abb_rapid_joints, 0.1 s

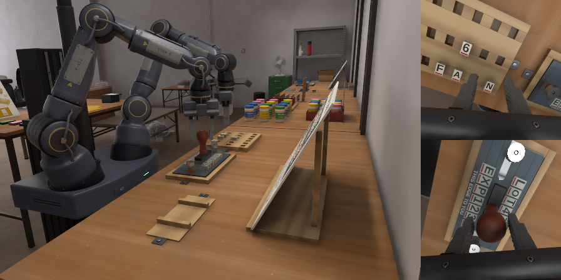R joints -67 46 -37 88 11 65 95, 399 78 107, -1 0 -100, 90 44 0, 48. L joints 41 13 39 105 -31 67 -154, 403 315 112, 0 0 -100, 29 -96 0, 38. Torso joints 415. Base. Camera 798 -829 361, -37 89 -26, 93 37 -4
T_ROB_R: MoveAbsJ [-66.8,46.3,-36.6,88.0,10.8,65.2,95.1], vmax, fine, tool0;
T_ROB_R: g_MoveTo 48.0;
T_ROB_L: MoveAbsJ [41.0,13.2,38.6,104.6,-30.7,67.2,-153.8], vmax, fine, tool0;
T_ROB_L: g_MoveTo 38.0;
Set_torso [414.5];
Set_base [0.0,0.0,0.0];

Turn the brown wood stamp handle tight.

T_ROB_R: MoveAbsJ [-62.8,44.4,-29.7,87.9,5.2,64.6,71.6], vmax, fine, tool0;
T_ROB_L: MoveAbsJ [41.0,13.2,38.6,104.5,-30.7,67.3,-153.8], vmax, fine, tool0;
